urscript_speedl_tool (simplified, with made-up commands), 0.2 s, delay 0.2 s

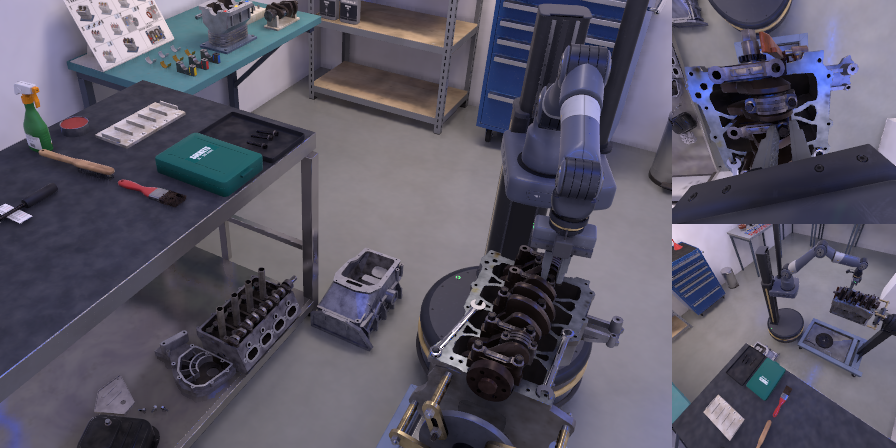R 441 849 987, 0 100 0, 96 0 -30, 18. Base. Camera 1864, 1 60 80, 100 -2 0

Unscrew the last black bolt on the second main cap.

speedl(in_tool([0.004, -0.002, -0.055, 0.00, 0.00, 0.02]), a=5)
rq_move(191)
set_base([0.000, 0.000, 0.00])
